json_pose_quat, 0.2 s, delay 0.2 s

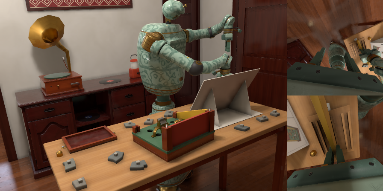R 437 78 77, 0 0 -100, -87 49 0, 9. L 390 322 323, 0 0 -100, 37 -93 0, 62. Base. Camera 835 -1567 555, -52 81 -29, 85 52 -6
{"right": {"position": [0.437, 0.078, 0.077], "rotation": [0.001, -0.507, 0.862, 0.001], "gripper": 0.009}, "left": {"position": [0.390, 0.322, 0.323], "rotation": [0.000, -0.982, -0.191, 0.001], "gripper": 0.062}, "base": [0.000, 0.000, 0.000]}

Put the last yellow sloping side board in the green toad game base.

{"right": {"position": [0.433, 0.035, 0.142], "rotation": [0.000, -0.508, 0.862, 0.000], "gripper": 0.000}}
